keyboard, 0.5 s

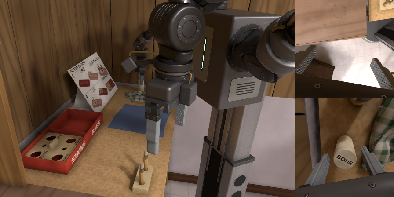R -28 606 1586, 0 100 0, 13 0 -99, 62. L 48 264 410, 0 100 0, 52 0 86, 110. Base. Camera 683, 1 42 91, 100 -3 0

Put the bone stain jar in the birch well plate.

R> f5
